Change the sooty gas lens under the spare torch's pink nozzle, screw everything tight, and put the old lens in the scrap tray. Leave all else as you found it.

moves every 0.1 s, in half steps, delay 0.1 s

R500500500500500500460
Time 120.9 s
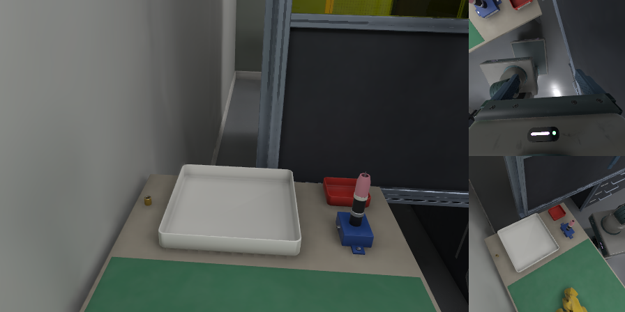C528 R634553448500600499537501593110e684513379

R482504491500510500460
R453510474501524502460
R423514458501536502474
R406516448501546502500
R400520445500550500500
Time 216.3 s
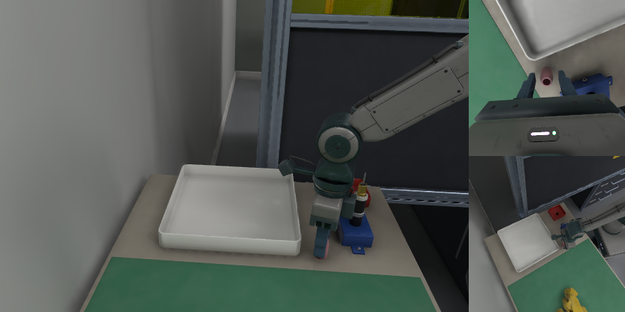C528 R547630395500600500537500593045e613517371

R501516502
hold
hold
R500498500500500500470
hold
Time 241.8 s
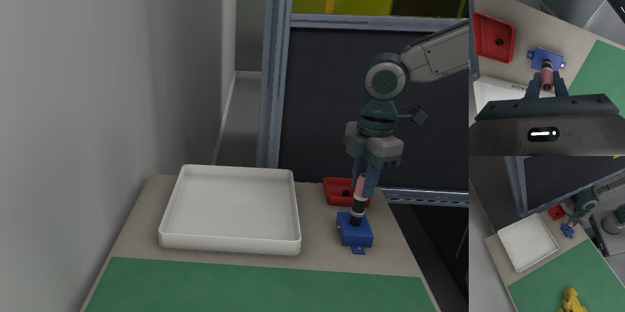C528 R568605411501600500530499405024e641509381

hold
hold
R500500500501504502526
hold
hold
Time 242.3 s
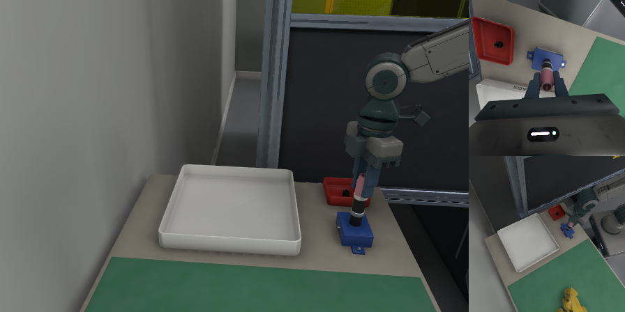C528 R568605411500600500528500404039e641509381

hold
R500494500500502500530
R500474500
R500448500
R500422500
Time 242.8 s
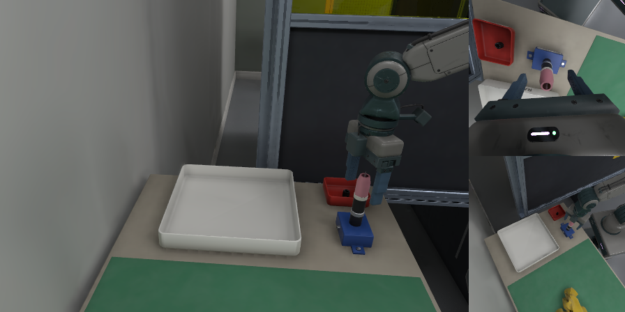C528 R568601411500600500526500403080e644509380

R500408500
R500404500
R502410499
R500428500
R500450500
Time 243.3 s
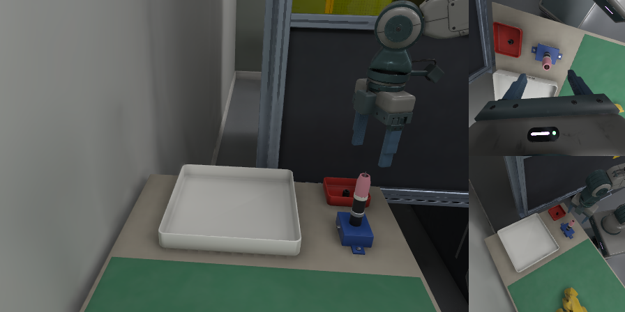C528 R568580411500600500526500403080e649508379

R500474500
hold
hold
hold
hold
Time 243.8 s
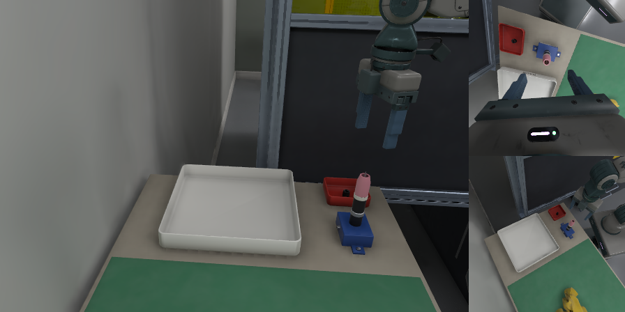C528 R568575411500600500526500403080e650508379

hold
hold
hold
hold
hold
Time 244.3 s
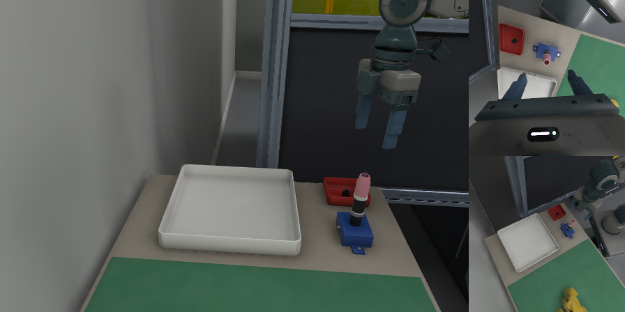C528 R568575411500600500526500403080e650508379

hold
hold
hold
hold
hold
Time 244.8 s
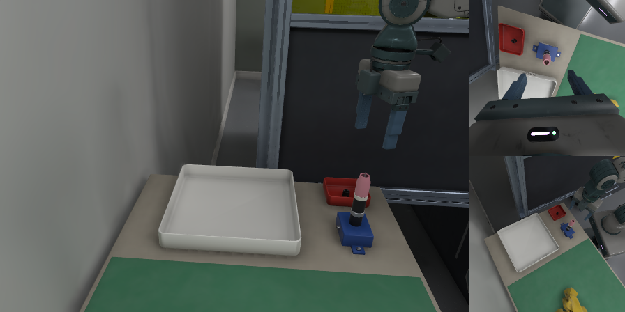C528 R568575411500600500526500403080e649508379

done
